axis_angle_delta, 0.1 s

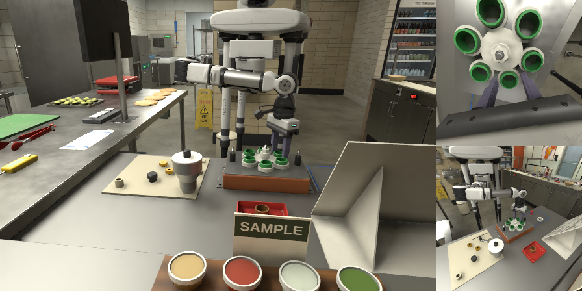R 603 219 83, 0 0 -100, -69 -72 1, 50. Base. Camera 1449 338 418, -87 -35 -36, -38 93 1

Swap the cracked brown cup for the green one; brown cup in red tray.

position: 0.0 0.0 1.1
